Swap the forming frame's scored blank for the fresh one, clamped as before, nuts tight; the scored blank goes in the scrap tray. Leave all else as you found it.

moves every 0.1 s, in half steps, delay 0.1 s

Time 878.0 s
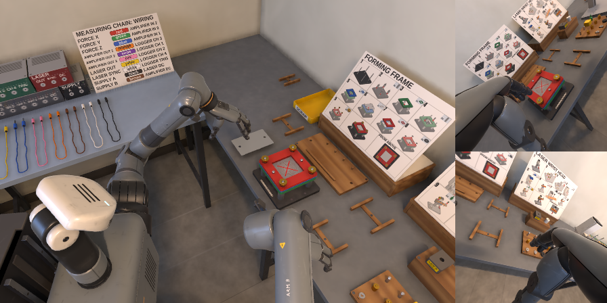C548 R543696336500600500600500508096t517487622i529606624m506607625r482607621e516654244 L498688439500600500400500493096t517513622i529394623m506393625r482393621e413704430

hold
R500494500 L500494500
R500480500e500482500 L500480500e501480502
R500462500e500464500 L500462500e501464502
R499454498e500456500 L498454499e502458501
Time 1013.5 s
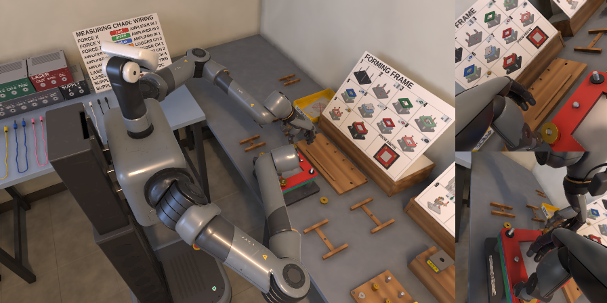C548 R545723429500600500530500595050t522511624i526578624m506578624r485578621e530682314 L567723463501600500401501484047t512486623i526423625m506422625r485421621e468664514

R530500504t495508500 L519500476t503496500
R531500492t494504500 L507500471t504498500
R526500481t493500500 L496500470t504501501
R516502473t494496500 L485500475t504503501
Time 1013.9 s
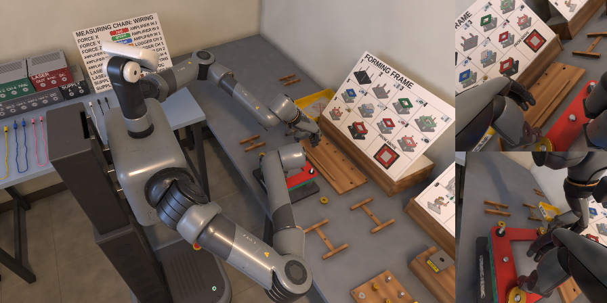C548 R550723429500600500530500595038t520523623i526578624m506578624r485578621e531682316 L570723458501600500401501484040t514479623i526423625m506422625r485421621e472665510

R504502470t495493500 L476502481t503506501
R491502475t497491500 L473502493t502508501
R481500482t499490500 L472502505t501511501
R475498492t501491500 L476502519t498512501
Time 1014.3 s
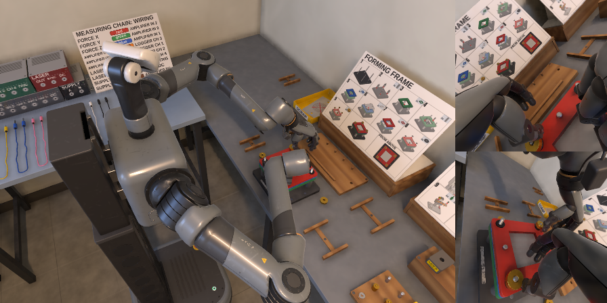C548 R551723423500600500530500595041t513520623i526578624m506578624r485578621e528679311 L566723455501600500401501484039t520477623i526423625m506422625r485421621e472666511

R473498499t503492501 L480502526t496512501
R479498506t505495501 L488502524t494510500
Rt506499501 L493502520t492506500e493488506
R498500507t505502500 Lt492500499e499488502
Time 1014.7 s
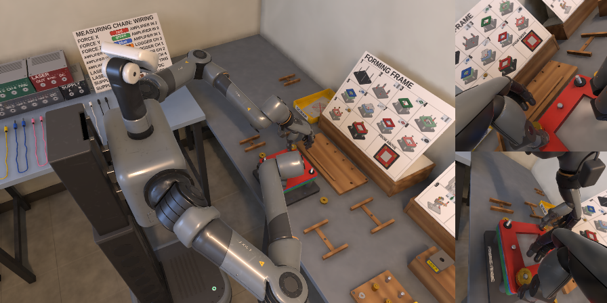C548 R547723422500600500530500595052t514509623i526578624m506578624r485578621e527679309 L563723457501600500401501484053t520491624i526423625m506422625r485421621e469665513

Rt504505500 Lt494497500
Rt504508500 Lt495494500
R498498501t503509500 L503500503t497493500
R499500502t503510500 Lt498491499
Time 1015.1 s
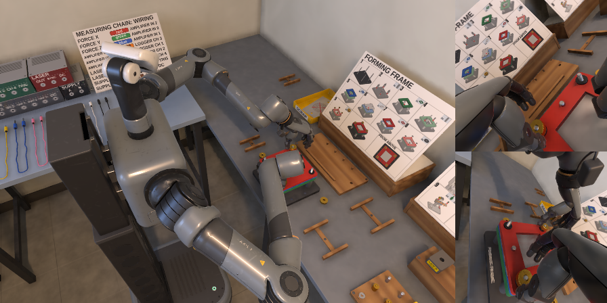C548 R547723422500600500530500595053t516508623i526578624m506578624r485578621e527679310 L562723458501600500401501484054t514492624i526423625m506422625r485421621e468664514

Rt503511500 Lt500490499
R496500507t503511500 L503500510t500489499
R487498514t503512500 L506498521t501488499
R485500523t503513499 L512498528t501487499
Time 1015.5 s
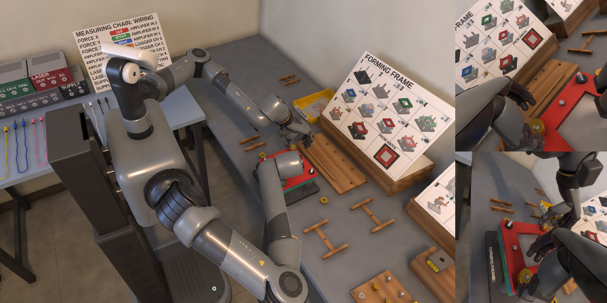C548 R546723422500600500530500595051t517510624i526578624m506578624r485578621e527679309 L562723458500600500401500484052t514491623i526423625m506422625r485421621e468664514

R491500527t503514499 L517498526t502486499
R501500529t501515499 L526498518t503485499
R515500527 L530500504t504487500
R524500519t497507499 L530502490t505490500
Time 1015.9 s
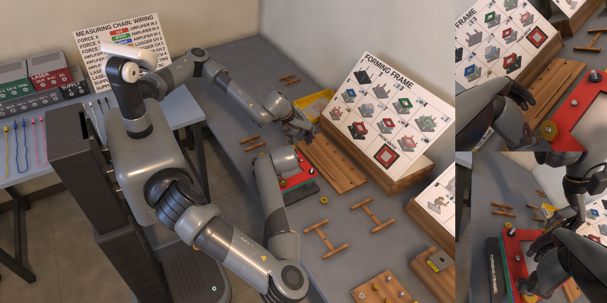C548 R544723428500600500530500595040t521521623i526578624m506578624r485578621e529682313 L566723463501600500401501484043t514481623i526423625m506422625r485421621e468664514

R525500508t497499500 L523500479t504496500
R523500500t498493500 L513498478t501503501
R522498490t499491501 L500498477t499508501
R516500483t498491501 L490500480t499509501
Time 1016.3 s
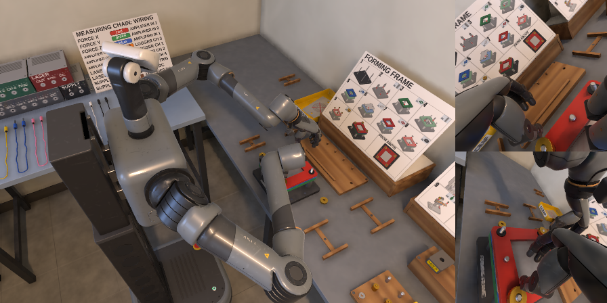C548 R550723429500600500530500595038t518523623i526578624m506578624r485578621e531682316 L570723459501600500401501484038t518477623i526423625m506422625r485421621e472665511

R510502475t498490501 L481500482t499506500
R500504469t498489500 L474502486t499507500
R486502473t499488500 L471502493t499510501
R476500481t501489500 L472502505t498514501
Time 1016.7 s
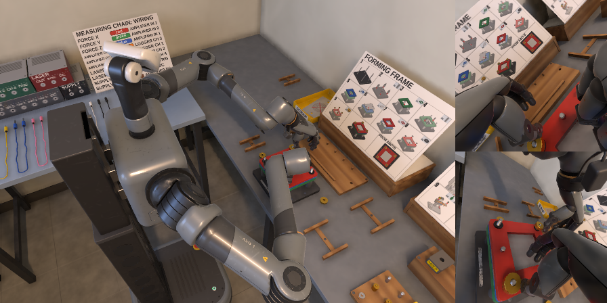C548 R552724424500600500530500595043t515518623i526578624m506578624r485578621e529680312 L567723455501600500401501484036t519475623i526423625m506422625r485421621e472665511

R469498494t502492501 L477500521t496515501
R469498506t503496501e499498496 L482502534t494514500
R473500514t502501500 L491504542t492511500
R480500520t502504500 L503504541t491503500
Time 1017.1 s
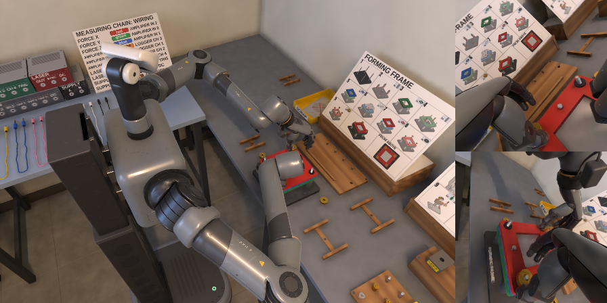C548 R546723423500600500530500595054t516507624i526578624m506578624r485578621e527679310 L563723458501600500401501484054t520492624i526423625m506422625r485421621e469665513

R488502524500500500500t502506500 L514502529t494497500
R500500525t501508500 L522500513t500493500e507492496
R513500524t500510500 L529498499t503493500
R524500520t499512500 L528500490t504494500
